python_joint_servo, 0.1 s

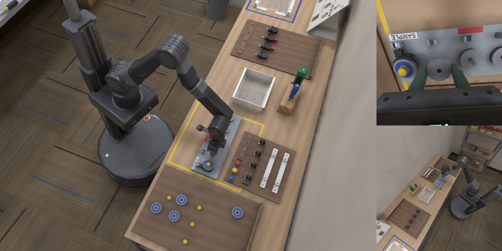R joints -13 51 80 0 50 -4, 607 58 853, 0 0 -100, -28 96 0, 49. Torso joints 455. Base. Camera 918 -520 2189, -32 39 -86, 77 64 0
arm.servo_j([-0.223, 0.882, 1.388, 0.005, 0.867, -0.064])
arm.gripper.move(0.049)
torso.move(0.455)
base.move(0.000, 0.000, 0.000)

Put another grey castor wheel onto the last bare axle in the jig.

arm.servo_j([-0.222, 0.887, 1.390, 0.005, 0.859, -0.065])
arm.gripper.move(0.036)
